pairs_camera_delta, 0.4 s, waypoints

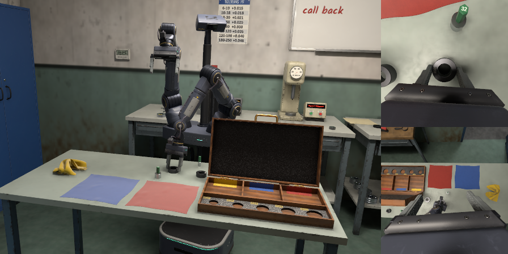R -127 -267 1510, -7 96 -27, -100 -5 7, 110. L -90 215 1668, -16 99 1, -87 -14 46, 60. Base. Camera 636, 3 -97 -24

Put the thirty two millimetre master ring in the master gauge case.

R: position x=+0 y=+0 z=+0 | L: position x=+26 y=-102 z=-11 grip=-10
